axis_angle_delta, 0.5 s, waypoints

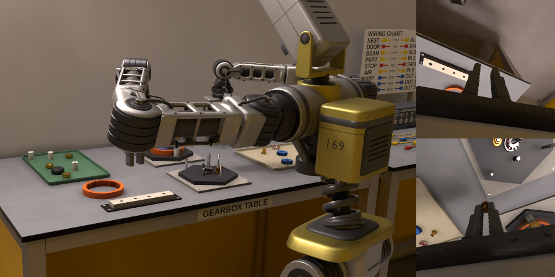R 501 -183 969, 0 -1 -100, 43 90 -1, 11. L 319 330 1021, 0 0 -100, 4 100 0, 20. Base. Camera -666 1165 1409, 65 -72 -25, -73 -68 4

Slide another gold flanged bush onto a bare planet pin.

right position: -1.8 9.2 -2.2; rotation: 0.89 0.25 0.39 0.2; gripper: 0.0
left position: 0.0 0.0 0.0
base: 0.0 0.0 0.0
